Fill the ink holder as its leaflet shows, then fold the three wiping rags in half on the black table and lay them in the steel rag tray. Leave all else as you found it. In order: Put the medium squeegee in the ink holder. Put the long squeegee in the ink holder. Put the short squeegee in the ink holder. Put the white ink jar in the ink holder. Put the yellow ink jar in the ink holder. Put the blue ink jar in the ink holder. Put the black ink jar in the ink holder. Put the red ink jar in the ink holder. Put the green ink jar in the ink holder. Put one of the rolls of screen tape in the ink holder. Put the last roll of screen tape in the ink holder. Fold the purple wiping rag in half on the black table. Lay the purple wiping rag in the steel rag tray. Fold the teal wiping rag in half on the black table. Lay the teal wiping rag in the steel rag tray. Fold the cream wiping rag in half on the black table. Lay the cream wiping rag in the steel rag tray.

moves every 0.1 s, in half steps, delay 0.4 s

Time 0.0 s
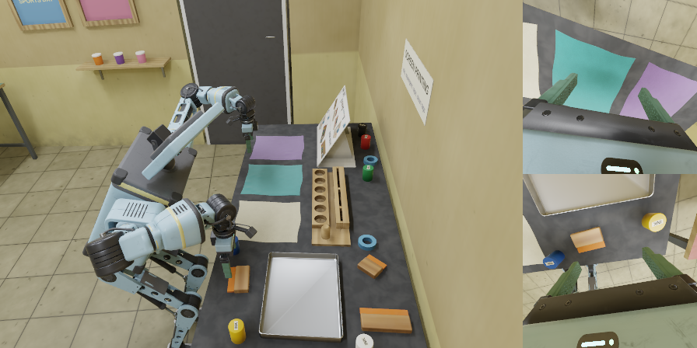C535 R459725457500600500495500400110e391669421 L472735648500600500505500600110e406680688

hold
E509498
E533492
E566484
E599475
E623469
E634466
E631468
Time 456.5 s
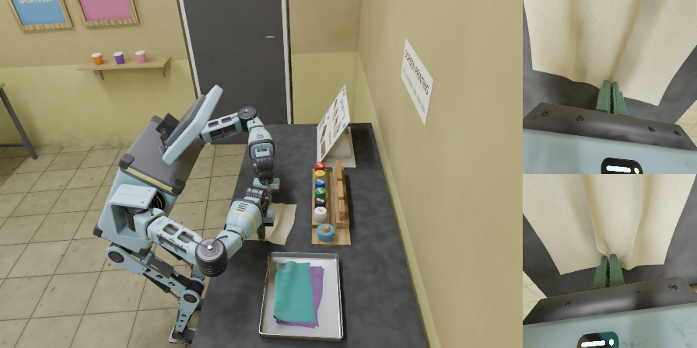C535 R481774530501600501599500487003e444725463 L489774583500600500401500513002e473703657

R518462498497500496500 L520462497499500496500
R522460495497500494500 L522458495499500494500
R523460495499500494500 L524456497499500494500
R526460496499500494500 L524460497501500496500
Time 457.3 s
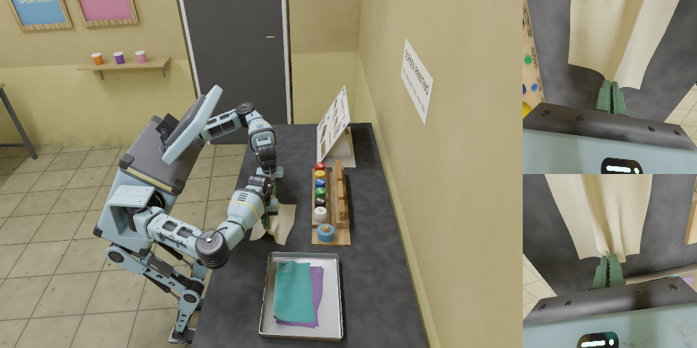C535 R488759529505600499599495487003e445718464 L496759582505600499401505513002e472697657

R534466495499500496500 L532468496499500496500
R534468495499500494500 L534470495499500496500
R534470495e506476513 L534470495499500496500
R534470495499500496500 L532470496499500496500
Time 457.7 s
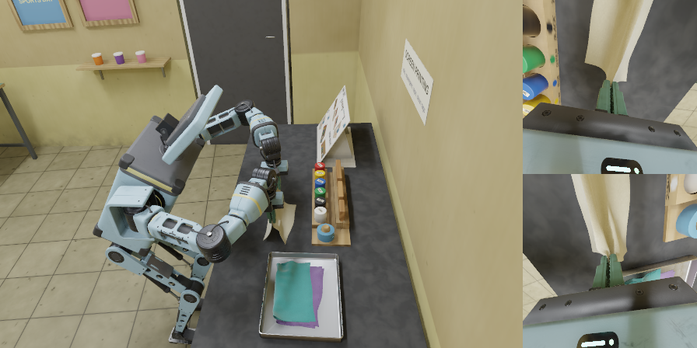C535 R495751529508600499599492487003e447713467 L502751581508600499401508513002e472693655

R532470496499502496500 L530470496499500496500
R530472496499502496500 L528474496501500496500
R526476496499500496500 L524478497501500496500
R520480495 L520482497
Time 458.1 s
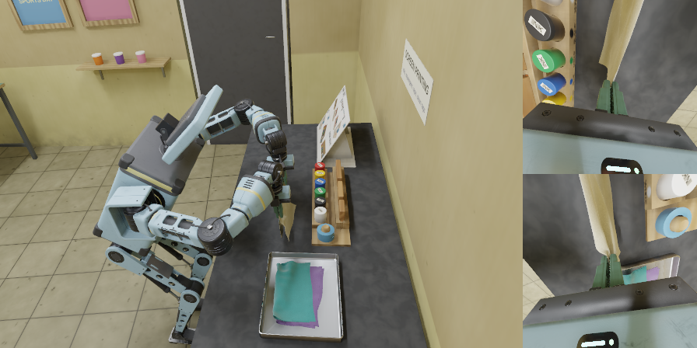C535 R502743527511599499599489487003e449709470 L510744580510599498401511513002e472690652

R514486498500500498500 L514486498500500498500
R508492499 L510490501
hold
hold
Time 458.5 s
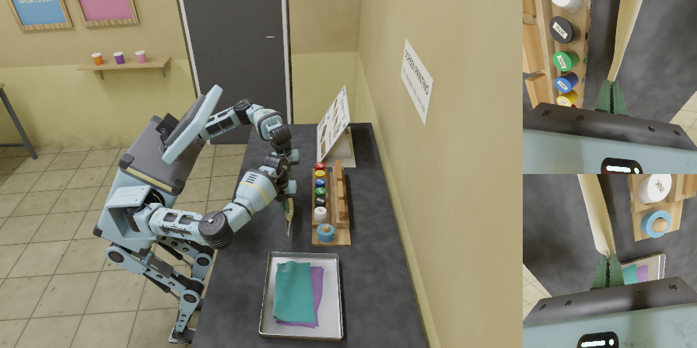C535 R508738526513599498598487486003e450705473 L515738579513599498402513514002e472688648

R500500500
hold
hold
hold
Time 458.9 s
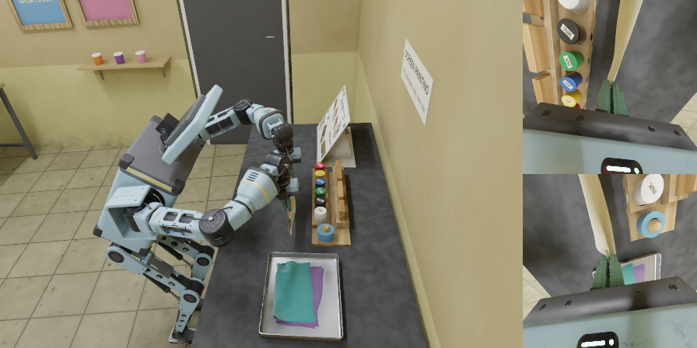C535 R510736526514599498598486486003e450704474 L517736579513599498402513513002e472688647

hold
hold
hold
hold
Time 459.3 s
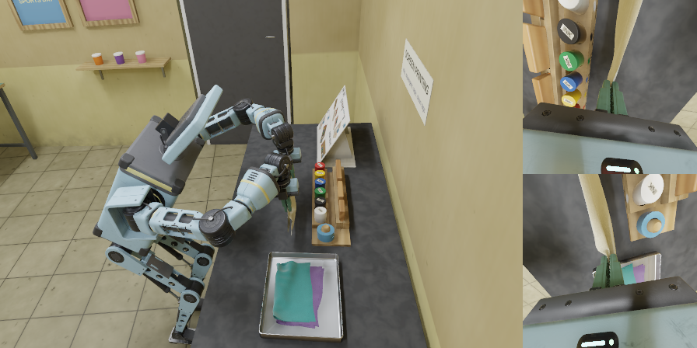C535 R510736526514599498598486486003e450704474 L517737579513599498402513513002e472688647

hold
hold
hold
hold
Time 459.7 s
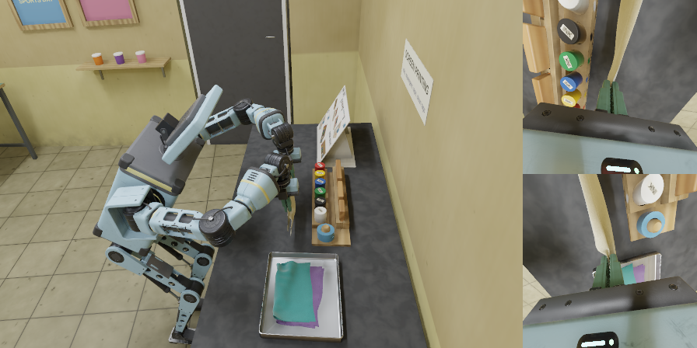C535 R510736526514599498598486486003e450704474 L517737579513599498402513513002e472688647

hold
hold
R498502500 L496504501
R494506501 L492506503
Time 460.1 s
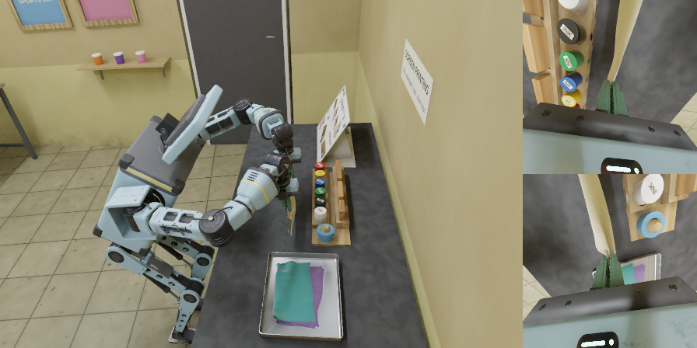C535 R510736526514599498598486486003e450704474 L517737579513599498402513513002e472688647

R486510502 L488510504
R480514503 L482514502
R478518503500498498500 L474518504500500498500
R474522502 L470520504
R470522502500500498500 L469520506500500498500
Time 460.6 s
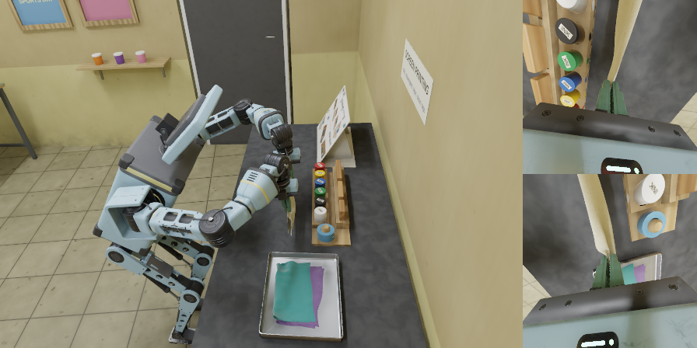C535 R509737526514599498598486486003e450704474 L516737579513599498402514514002e472688648

R468522504499500496500 L469522506499500496500
R466524505499500496500 L467522507499500496500
R464526503499500496500e489508481 L464524505499500496500
R464526503499500496500e487508478 L466526505499500494500
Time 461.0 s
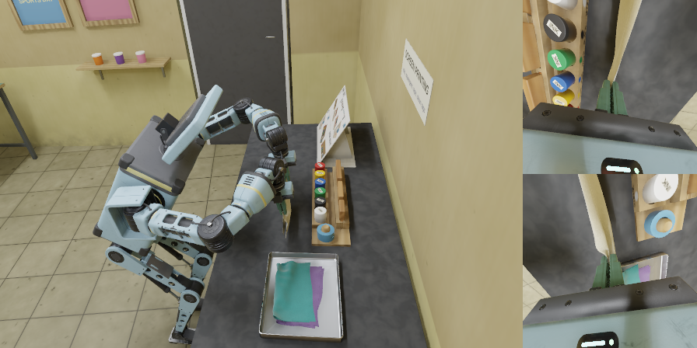C535 R504741527515599498598485487003e449707470 L511741580515599498402515513002e471689652

R464524503499500494500e489510481 L466528505499500494500e496498513
R466528503499500494500 L468530504499500494500
R468530504499500494500 L468530504499500494500
R468532502499500494500 L468530504501500494500
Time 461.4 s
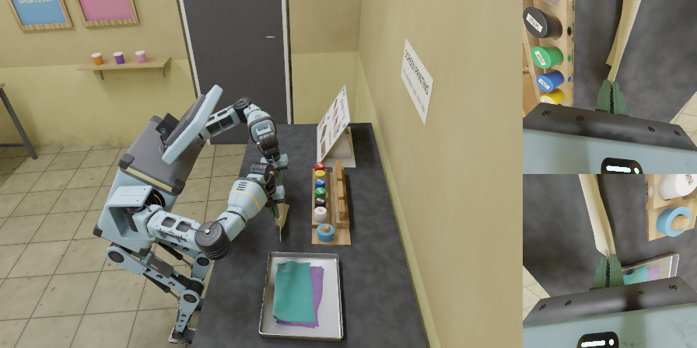C535 R497746528518598498598482487003e446710466 L504746581518598497403518513002e470690656

R468530502499500492500 L470528504501500492500
R468530502499500492500 L470530504499500492500
R468530504499500494500 L468530504499500494500
R471528506499500494500 L470528504499500494500
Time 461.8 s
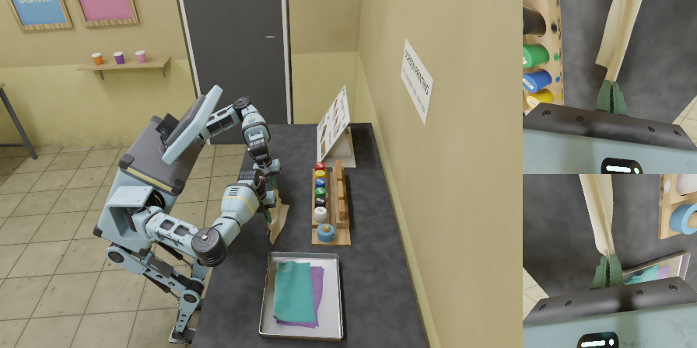C535 R489752529522597498597477487003e444713462 L496752582522597497404523513002e470691660

R472526504497500494500 L475526506499500494500
R474522504497500494500 L477522505499500494500
R476520503499500496500 L476520503
R476520503499500496500 L476518503499500496500
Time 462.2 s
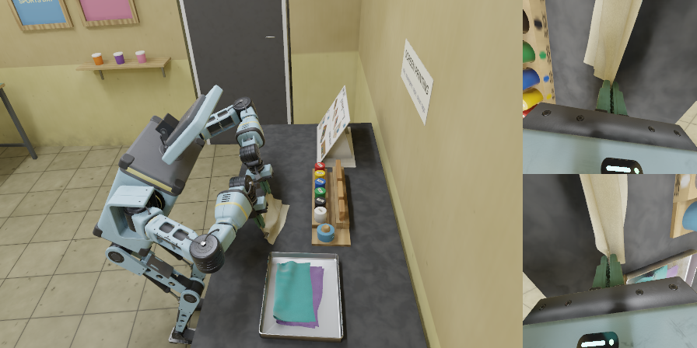C535 R482759530528596497595472487003e442717459 L489759583528596496405528513002e470692661

R476520503499500494500 L476518503499500494500
R476520503 L477518505e501502494
R478518501499500496500 L477518505501500496500e503502492
R480516501499500496500 L480516503499500496500e503506490
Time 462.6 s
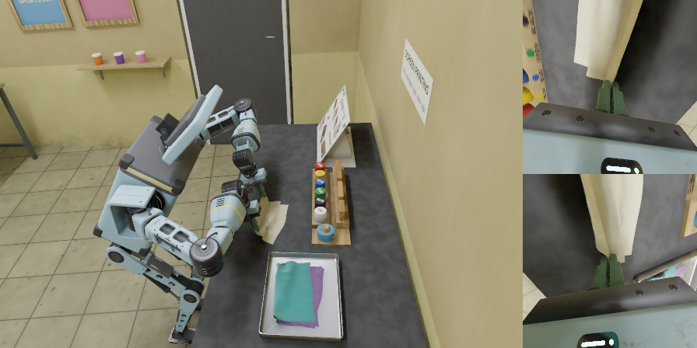C535 R477764531532595496594468488003e441720458 L485763584531595495406532513002e470694662

R482514500499500496500 L482516502499500496500e503506494
R488510502 L486512502
R492506501500500498500 L492508501
hold
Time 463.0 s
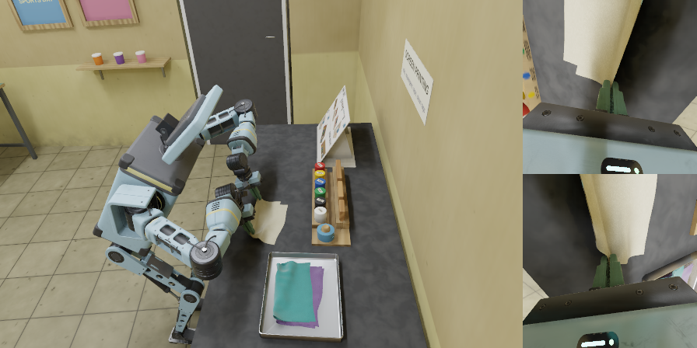C535 R471768532535594496593465488003e440723458 L479768584535594495407535513002e471695661

R500502500
L500500500
hold
R500498500500500500514 L498500500500500500514
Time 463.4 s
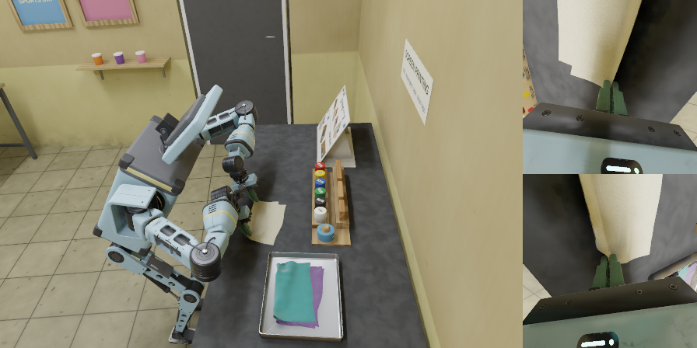C535 R468771532537593496592463488003e440724458 L476771585537593495408537513002e471697660

R500498500500500502504 L498498502500500500505
R498496500499500504507 L498496500501498504517
R496494501499500508500 L496494501501498508500
R494490503502500512524 L492490499502500512529
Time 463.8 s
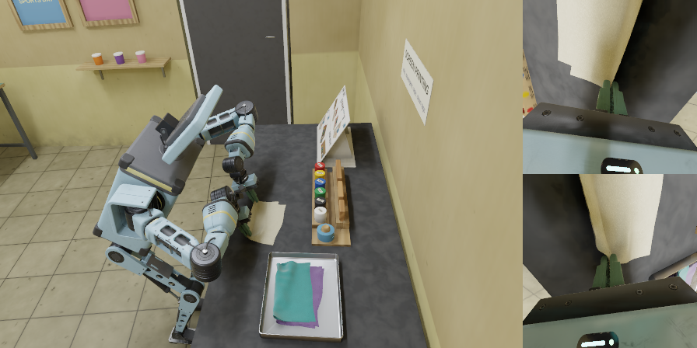C535 R468771532537593496592463488005e440724458 L476771585537593495408537513002e471697660

R490488503502500516500 L490488499502500516500
R488486502503500520511e502484500 L488486500503500520509
R488486502503500522500 L488486502503500522500
R488484502503500522500 L488486502503500522500
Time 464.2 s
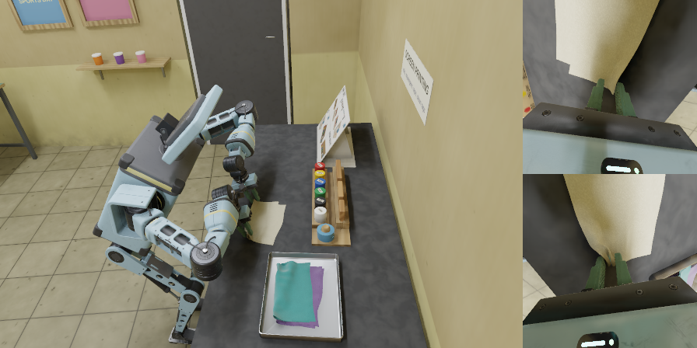C535 R467770532533594496594467488026e440724458 L475770585533594496406533512028e471696660

R488484504504500526500 L488484502503500524500
R490484503504500526500 L490484501504500526500
R494488501503500520500 L492488501503500520500
R496492501502500512500 L496492501502500512500
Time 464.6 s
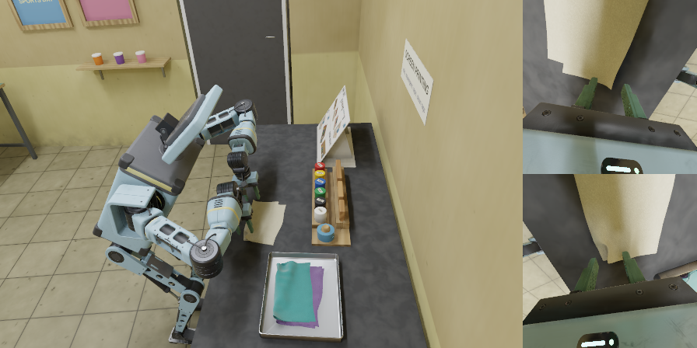C535 R465767533518598498597482487044e441721458 L472767585518598498402518513044e471695661

R496496501501500506500 L498496500501500506500
hold
hold
R508502497498500500503 L506502497500500500503
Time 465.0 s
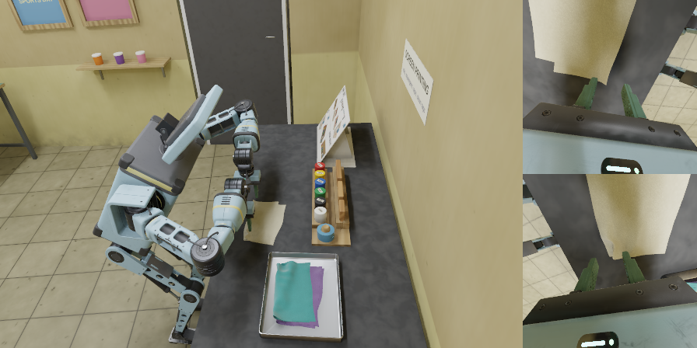C535 R463764533502600500599498487044e442720459 L470764585502600500401502513044e470696662

R517504494498500500491 L514506496500500500489
R529506490 L522510495
R539508487500500500486 L527510492500500500477e503500492
R545510488 L531512490
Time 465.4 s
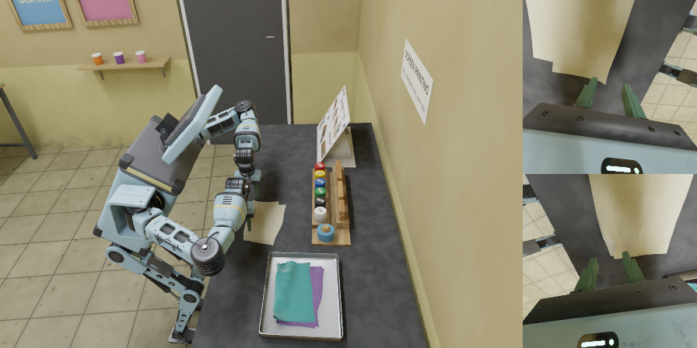C535 R463763533500600500599500487044e442720460 L470763585500600500401500513044e471696662

R545510490500500500493 L531514490500500500495
R539512491 L527514492
R533514493500500500494 L523514493500500500495
R530514496e503500504 L519514491
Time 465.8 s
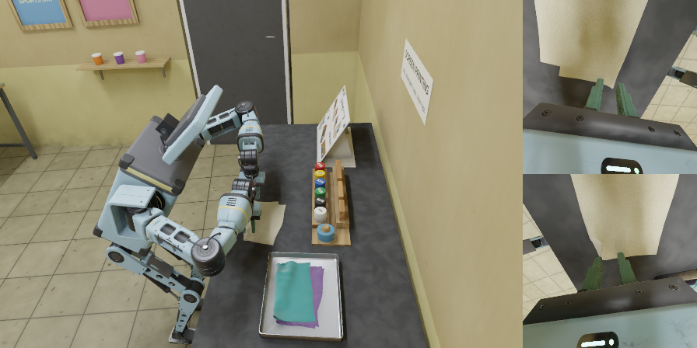C535 R470765531500600499599500487027e442721460 L475766584500600500401500513024e471697660

R526516498500500500495 L517512492500500500495
R524516501 L517512494
R520516501 L515512492
R514510502 L511510492
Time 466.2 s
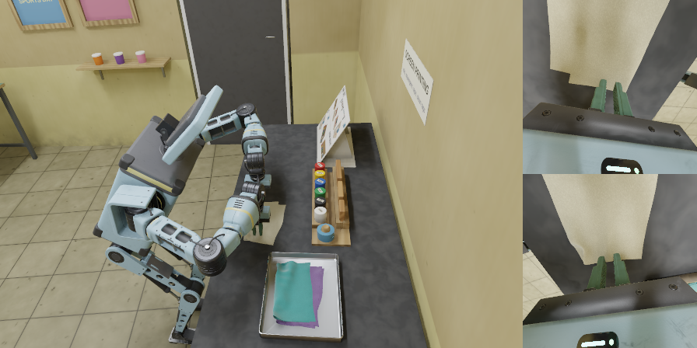C535 R477767529499600500599501487015e443722461 L480768582500600500401500513014e472699658

R510506501 L508506497
L504502499
R502502500 L502500500
hold
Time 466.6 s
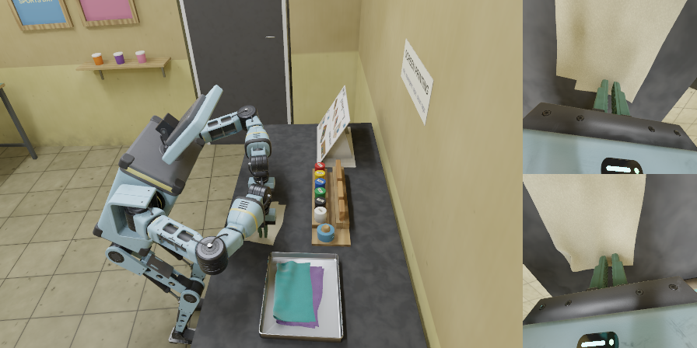C535 R483771529499600500599501487009e444723463 L484771580500600500401500513008e473701655

R500500500
hold
R500502500 L500502500
R500504500 L500506500
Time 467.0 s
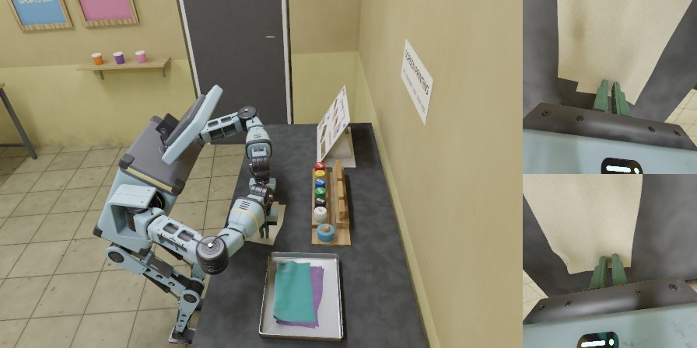C535 R484772529499600500599501487009e444723464 L485772580500600500401500513008e474701655

R500506500 L500508500
R500506500 L500506500
R500506500 L500506500
R500506500 L500506500
R500506500 L500506500
R500506500 L500506500
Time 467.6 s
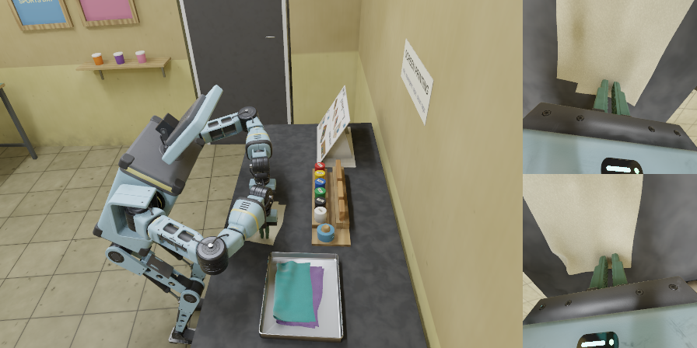C535 R484772529499600500599501487009e444724464 L485773580500600500401500513008e474702655

R500506500 L500506500
R500506500 L500504500
R500506500500500500497 L500506500
hold
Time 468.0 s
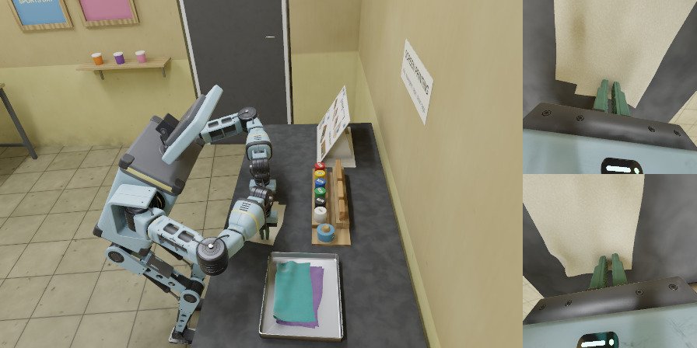C535 R484774529499600500599501487009e444724464 L485774580500600500401500513008e474703655

R500506500
R500506498500500500505
hold
hold
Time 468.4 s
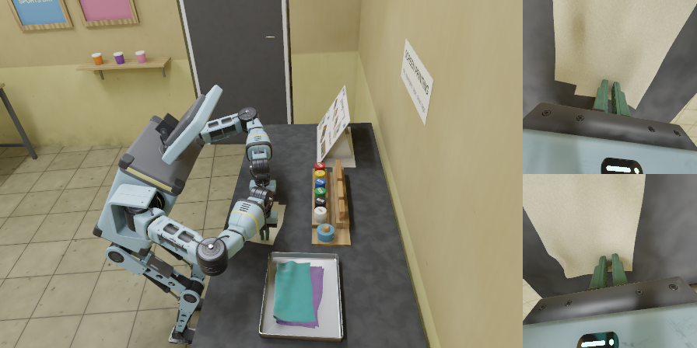C535 R484775529500600500599500487008e444725464 L485775580500600500401500513008e474703654

hold
R500506500 L498506502
R501506504500498500500 L492504503500498500500
R503504506 L489504506
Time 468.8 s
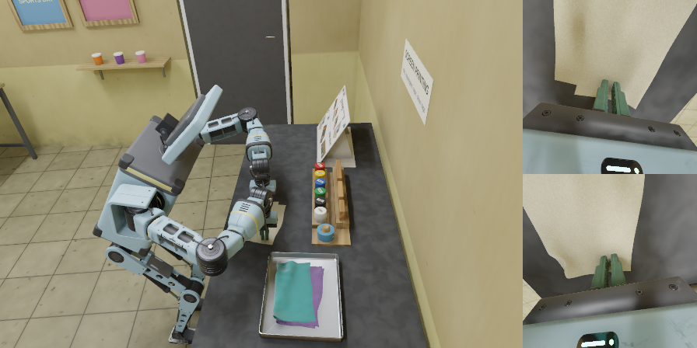C535 R484775529500600500599500487006e444725463 L485775580500600500401500513008e474703654

R503504508500496500500 L487504506500496502500
R501504508 L487506508500496502500
R501504508500496500500 L487504508500496500500
R501504508500494500500 L487504506500496500500
R501504510 L487506506
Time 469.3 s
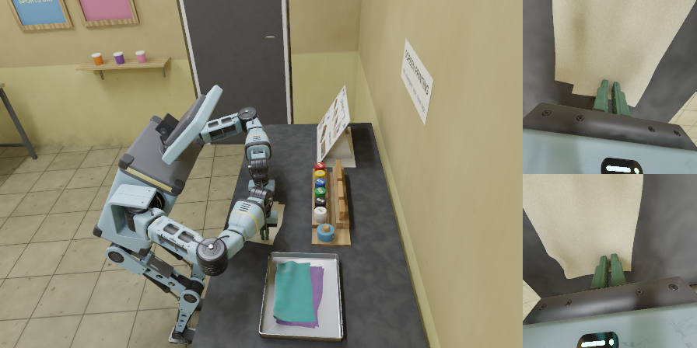C535 R484775530500600500599500488007e444725464 L484775580500600500401500512008e474703655

R503504510500496502500 L487506506500496502500
R503504508500496502500 L485504508500496502500
R501504508500496500500 L485504508500496502500
R501504508500496500500 L487506506
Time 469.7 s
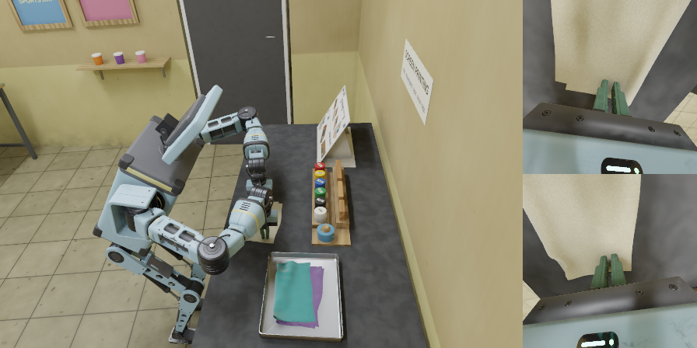C535 R485775531500600500600500491007e445725465 L481775581501600500400501509008e473703657

R501504508500496500500 L488506504500498502500
hold
hold
hold
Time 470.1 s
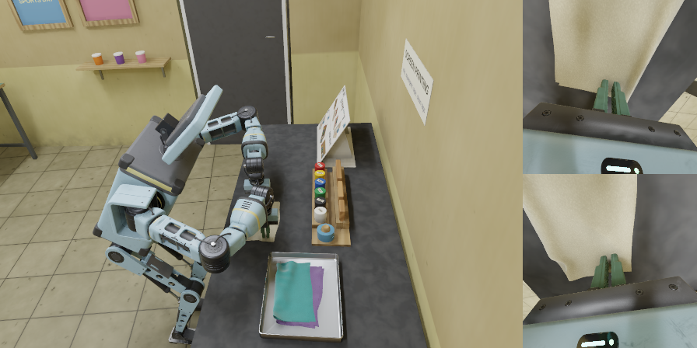C535 R485775532500600499600500494007e446725466 L479775583500600500400500506008e473703658

R500502502502502500500 L496504503
R500498502502504500500 L496502503500502500500
R498492502502506500500 L498498502500504500500
R494486503502508500507 L498494502500506502500
R488482500500508500500 L500490500500508502500
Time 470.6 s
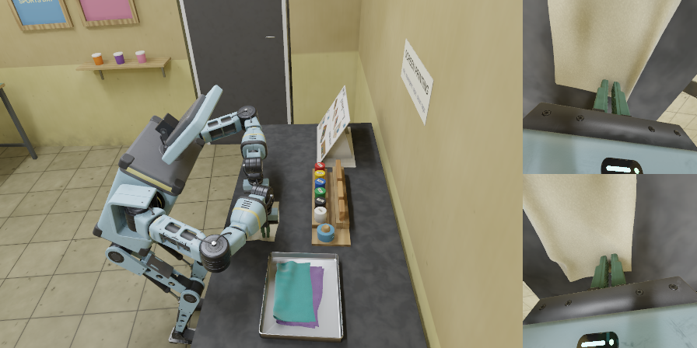C535 R485774533500600499600500495007e446725467 L478775583500600500400500505008e473703658

R480484499500506500509 L500488500500508500506
R471488498500504498500 L494488501
R463488497500502498507 L490488503500504498514
R461490497 L486488504
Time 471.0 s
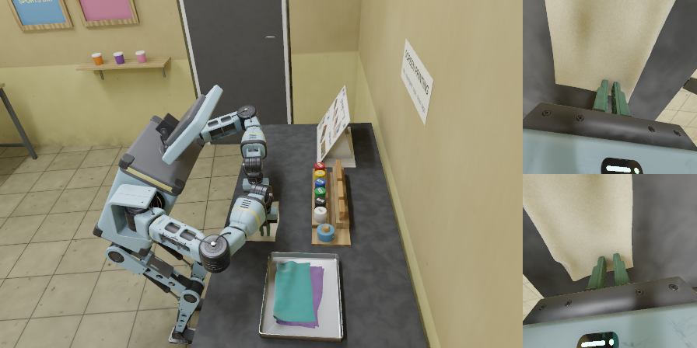C535 R484772533500600500599500489014e446725466 L478774583499600500400499509008e473702659

R462494499500500500505 L482488504500500498508
R466498501 L482490504
R470502502500500498504 L484494504500500498505
R472504502 L484500504
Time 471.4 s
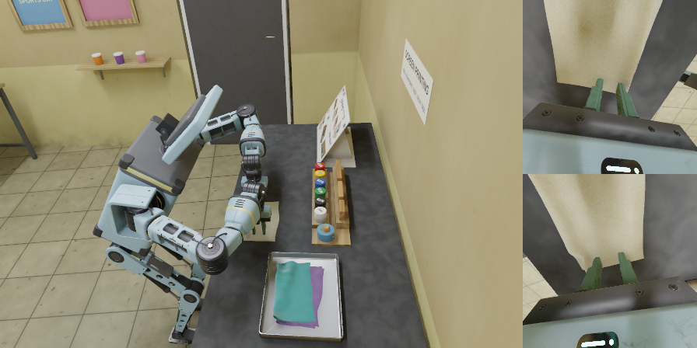C535 R478769533501600500599499487030e444724464 L476771584500600500401500513024e472701660

R474506502500500500504 L484504502500500498505
R474504504 L484506502
R477504505500500500500 L486506502
R482502504 L490506501
